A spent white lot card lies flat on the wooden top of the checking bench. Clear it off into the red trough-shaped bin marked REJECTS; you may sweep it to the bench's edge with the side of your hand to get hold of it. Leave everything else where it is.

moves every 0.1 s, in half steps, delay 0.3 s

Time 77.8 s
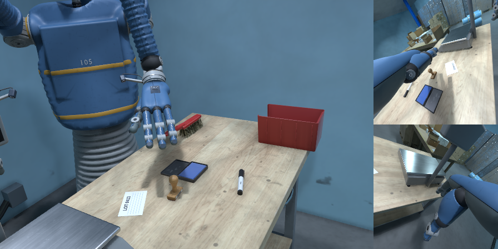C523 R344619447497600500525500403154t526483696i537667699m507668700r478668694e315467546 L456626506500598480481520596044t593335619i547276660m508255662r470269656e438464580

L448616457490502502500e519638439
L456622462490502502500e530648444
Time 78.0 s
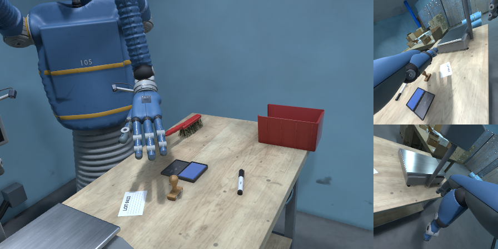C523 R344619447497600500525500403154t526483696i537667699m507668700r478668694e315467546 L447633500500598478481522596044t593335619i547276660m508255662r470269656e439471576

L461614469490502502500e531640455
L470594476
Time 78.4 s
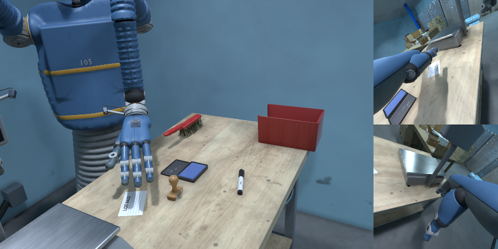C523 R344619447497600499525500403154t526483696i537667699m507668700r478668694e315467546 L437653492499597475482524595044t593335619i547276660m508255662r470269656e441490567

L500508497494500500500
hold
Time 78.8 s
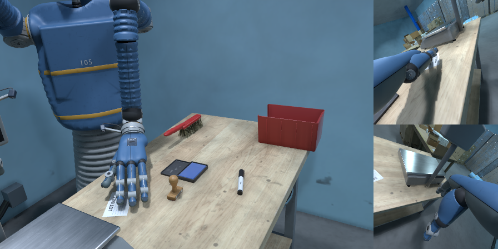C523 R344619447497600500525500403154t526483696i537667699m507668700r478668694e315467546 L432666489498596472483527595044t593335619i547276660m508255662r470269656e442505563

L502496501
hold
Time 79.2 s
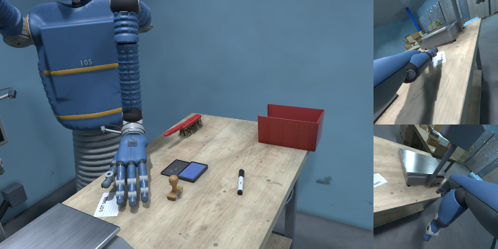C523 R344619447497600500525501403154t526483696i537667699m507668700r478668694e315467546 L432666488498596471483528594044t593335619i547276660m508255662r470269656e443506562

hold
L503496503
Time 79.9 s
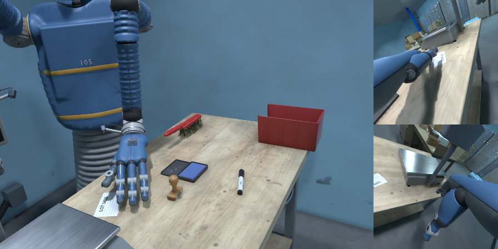C523 R344619447497600500525501403154t526483696i537667699m507668700r478668694e315467546 L432666488498596471483528594044t593335619i547276660m508255662r470269656e443506562

L412500503e497522495
L424502502e497526495
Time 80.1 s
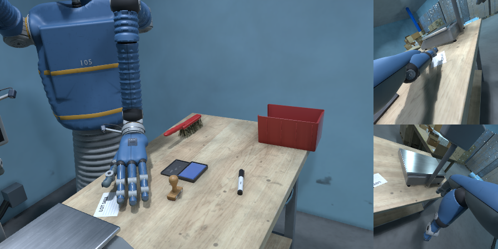C523 R344619447497600500525501403154t526483696i537667699m507668700r478668694e315467546 L432666488498596471483528594044t593335619i547276660m508255662r470269656e443506562

L441504501e507528495
L465502501
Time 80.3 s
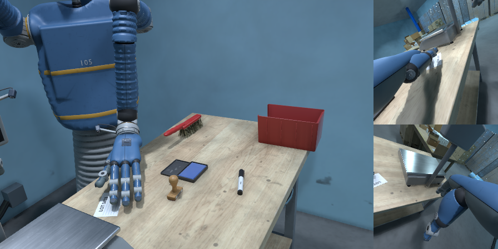C523 R344619447497600500525501403154t526483696i537667699m507668700r478668694e315467546 L425665489498596471483528594044t593335619i547276660m508255662r470269656e442506562

L485500502500502503500
hold
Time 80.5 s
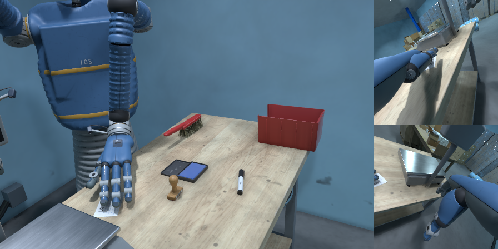C523 R344619447497600500525501403154t526483696i537667699m507668700r478668694e315467545 L418666489499596471482528594044t593335619i547276660m508255662r470269656e441507562

hold
hold
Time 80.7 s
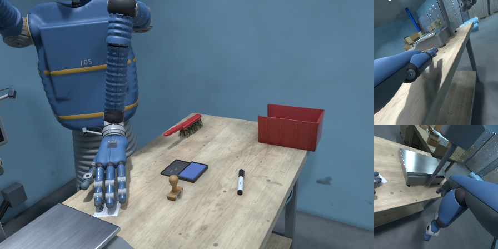C523 R344619447497600500525501403154t526483696i537667699m507668700r478668694e315467546 L413667489499596471483528594044t593335619i547276660m508255662r470269656e440509562

hold
hold
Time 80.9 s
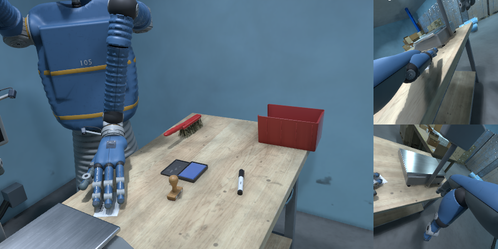C523 R344619447497600500525501403154t526483696i537667699m507668700r478668694e315467546 L413667488499596471483528594044t593335619i547276660m508255662r470269656e441509562

L500498503
hold
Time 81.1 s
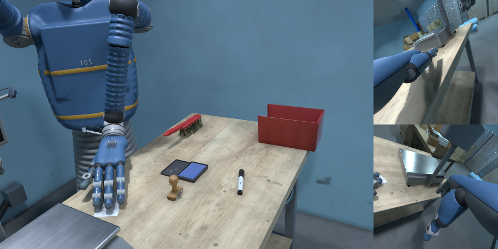C523 R344619447497600500525501403154t526483696i537667699m507668700r478668694e315467546 L413667489498596471483528594044t593335619i547276660m508255662r470269656e442509562

L500498503
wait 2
L500514500
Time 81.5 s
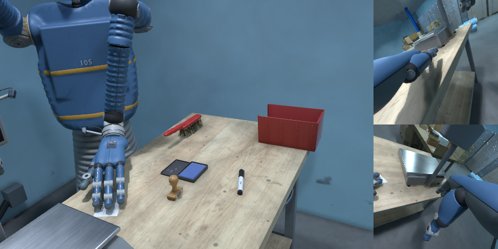C523 R344619447497600500525501403154t526483696i537667699m507668700r478668694e315467546 L413667489498596471483528595044t593335619i547276660m508255662r470269656e442509562

L500528500
L499532502
L496522505
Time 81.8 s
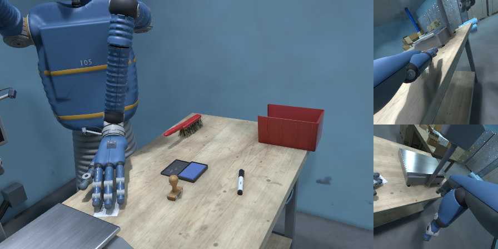C523 R344619447497600500525501403154t526483696i537667699m507668700r478668694e315467546 L413667489498596471483528595044t593335619i547276660m508255662r470269656e442509562

L485512514i500496494
L470508522i500496494m500501502e507520498
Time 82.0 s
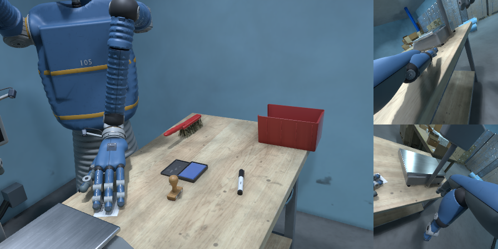C523 R344619447497600500525501403154t526483696i537667699m507668700r478668694e315467546 L413670488498596471483528595044t593335619i547275660m508255662r470269655e441511561

L446504540i501496493m500502503e507520498
L425504552504500501500i501496493r500502503e513526498
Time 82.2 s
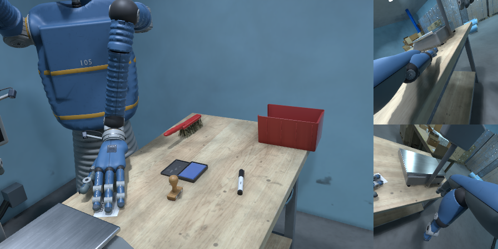C523 R344619447497600500525501403154t526483696i537667699m507668700r478668694e315467546 L412671488498595470483530594045t593335619i547274659m508254661r469268654e441514561

L412504561i501496493e503530497
L405504563i501496492r500503503e490532496
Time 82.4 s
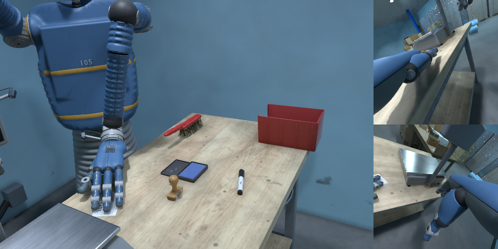C523 R344619447497600500525501403154t526483696i537667699m507668700r478668694e315467546 L411671489498595469483530594045t593335619i546274658m507253660r469267653e440515561

L403504562i501496491r501502502e500538497
L403502562i500499497m501503503r501503503e493538496
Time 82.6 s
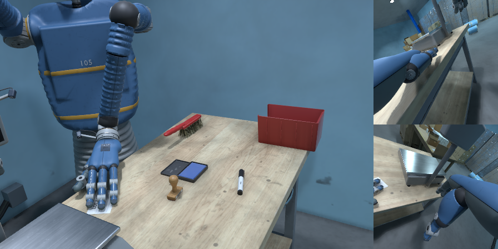C523 R344619447497600500525501403154t526483696i537667699m507668700r478668694e315467546 L404671493499595469482530594046t593335619i546273658m507253661r469267653e441516561

L419504554i500500501e507542498
L439498542i499503506m501504504r501504504e513534498
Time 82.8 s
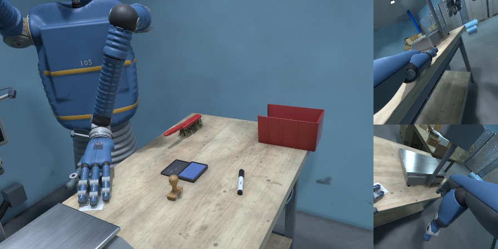C523 R344619447497600500525501403154t526483696i537667699m507668700r478668694e315467546 L398671497499595469482531593047t593335619i547271655m507254661r469267654e440519560

L463484527i500501503e524512500
L486460517503502503500r501503504e526476501
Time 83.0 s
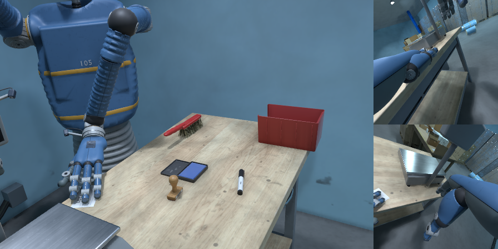C523 R343619448497600500525501403154t526483696i537667698m507668700r478668694e315467546 L388671503500595469482531593047t593335619i547270651m507254661r469268654e439522560

L502436510497502497500m500503503r501503504e511454502
L515418510491502489500m500499499r500499499e496444505
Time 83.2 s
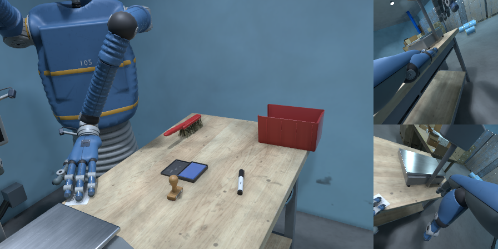C523 R344619448497600500525501403154t526483696i537667698m507668700r478669694e315467546 L383671506500595469482531593046t593335619i547271655m508254661r469268654e438525560

L521406513485500484500i500500499r499498497e482438505
L522412514483500480500m500498498e493456505
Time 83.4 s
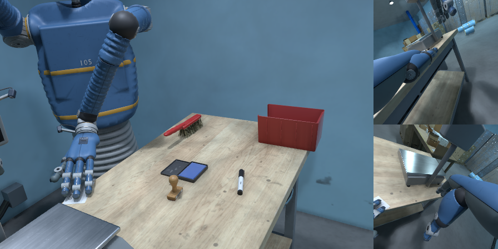C523 R344618447497600500525500403154t526483696i537667698m507668700r478669694e315467546 L381669507499595469482530594045t593335619i547271654m508257664r470271657e439525560

L518436510e503476503
L510466504494498492500
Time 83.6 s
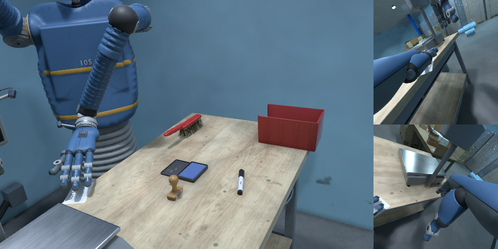C523 R344618447497600500525500403154t526483696i537667698m507668700r478669694e315467546 L383661508502594466484534593045t593335619i547271654m508257664r470271658e440519560

Li500500501
L502498501
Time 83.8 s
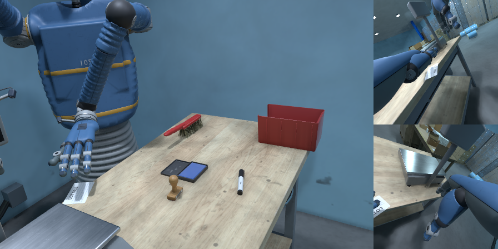C523 R344619448497600500525501403154t526483696i537667698m507668700r478669694e315467546 L384655508506592462485539591045t593335619i547271654m508256663r469270656e438515561

Li500501501
hold
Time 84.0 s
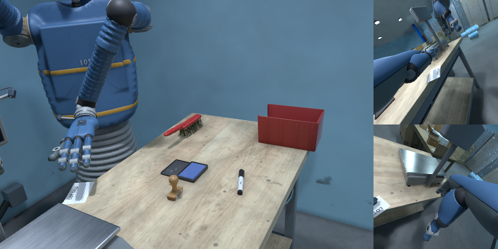C523 R344619447497600500525501403154t526483696i537667698m507668700r478669694e315467545 L385651508509591459486542590046t593335619i547271653m508256663r469269655e439513561

hold
L503496503
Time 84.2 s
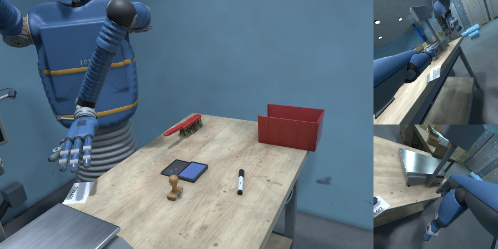C523 R344619447497600500525501403154t526483696i537667698m507668700r478669694e315467545 L386651508509591460486541590046t593335619i547270654m508256663r469269655e439514561

L503496503
hold
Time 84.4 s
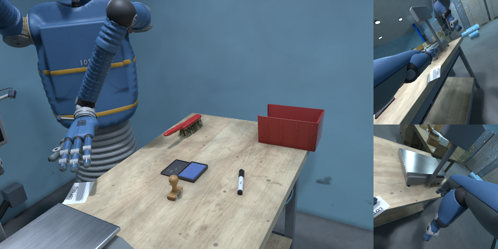C523 R344619447497600500525501403154t526483696i537667698m507668700r478669694e315467545 L385651508509591460486541590045t593335619i547272655m508256663r469269655e439513561

hold
hold
Lt513509505i498507509m500503504r500500501
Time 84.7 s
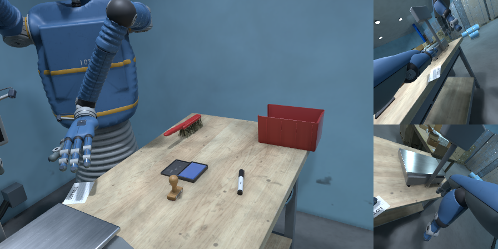C523 R344619447497600500525501403154t526483696i537667698m507668700r478669694e315467545 L386651508509591459486542590045t593335619i547271654m508256663r469269655e439513561

Lt534545528i495526525m499517516r502509510
Lt525592558i492540533m499536526r504520519
Lt476630572i492550533m499560529r507545531
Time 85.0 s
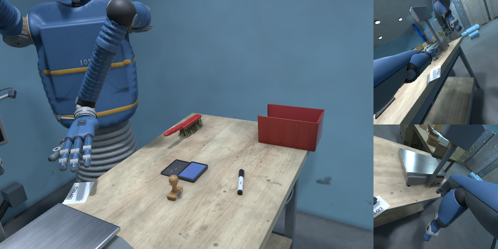C523 R344619447497600500525501403154t526483696i537667698m507668700r478669694e315467545 L386651508509591460486541590045t593335619i547271654m508256663r469269655e439513561

Lt404640550m500554519r506543525
Lt416592523i498519509m500534509r504529515
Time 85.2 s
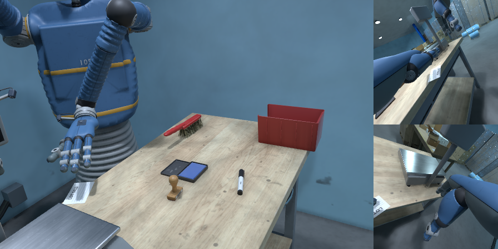C523 R344619447497600500525501403154t526483696i537667698m507668700r478669694e315467545 L386651508509591460486541590048t600339621i546275659m508258665r469269656e439513561

Lt445544500i500508503m500516503r502520507
Lt484515496i500503501
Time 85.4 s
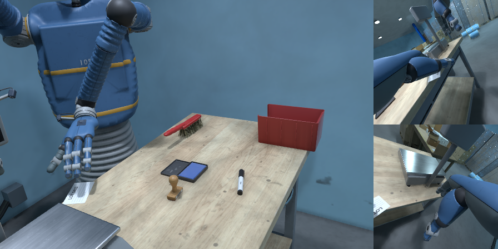C523 R344619447497600500525501403154t526483696i537667698m507668700r478669694e315467545 L386651508510591460486541590093t620421675i539311688m507295690r473292676e439513561

L502498501497500500500t491499499i500506502m500508500r501513502
L504502493486500498500t495489500i500512501m500513500r500514501
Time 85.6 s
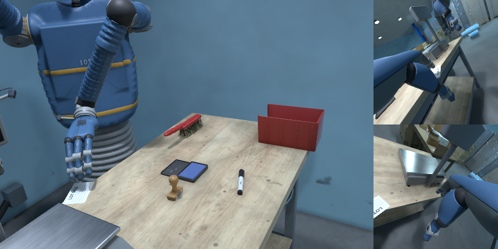C523 R344619447497600500525501403154t526483696i537667698m507668700r478669694e315467545 L386651509510591460486541590149t545503700i537330697m507326698r477319690e439513561

L505506483474500496500t497485501i500516501m500512500r500513500e492562493
L504510474466500494500t499488500i500512500m500513500r500513500e498594493
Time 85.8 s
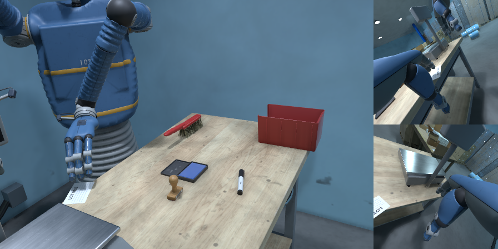C523 R344619447497600500525501403154t526483696i537667698m507668700r478669694e315467545 L386651508509591460486541590154t531514698i537332698m507331700r478329693e439513561

L505512470463500494500t500489500i500511500m500512500r500512500e497606495
L506514468460500494500t500489500i500512500m500512500r500513500e496610499
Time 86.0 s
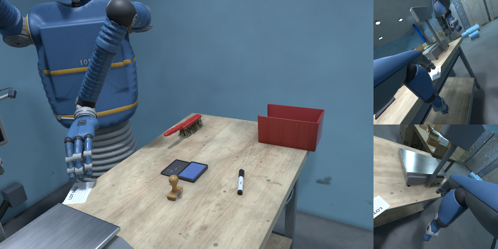C523 R344619447497600500525501403154t526483696i537667698m507668700r478669694e315467545 L386651508510590458486543589146t528509698i537338700m507337699r478336693e438514561

L505512470459500496500t500488500i500512500m500512500r500513500e497612503
L502510470459500496500t500489500i500511500m500512500r500512500e493608508
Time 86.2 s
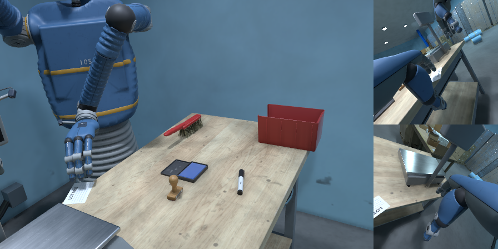C523 R344619447497600500525501403154t526483696i537667698m507668700r478669694e315467545 L386651506511587452487549586130t527502698i537348700m507344699r478343693e437520560

L504512471460500494500t500491500i500512500m500512500r500512500e495610512
L504510469460502494500t500491500i500512500m500512500r500512500e498608517
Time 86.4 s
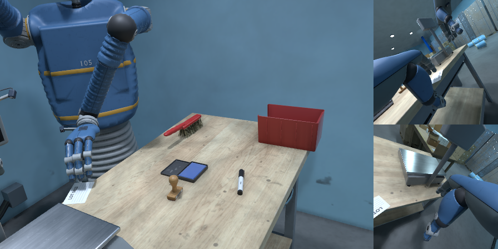C523 R344619447497600500525501403154t526483696i537667698m507668700r478669694e315468546 L387653502513580441488560579113t527493698i537356700m507354699r478354693e437529560

L505508470461502495500t500491500i500512500m500512500r500512500e507608519
L505504473466502497500t500491500i500512500m500512500r500512500e510592519
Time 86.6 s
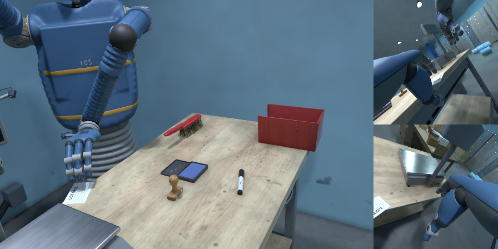C523 R344618447497600500525500403154t526483696i537667698m507668700r478669694e315467546 L387653499514574434489567573101t527488698i537362700m507359699r478360693e437538560

L506502481476500497500t500491500i500512500m500512500r500512500e510572516
L505500491486500498500t500491500i500513500m500512500r500512500
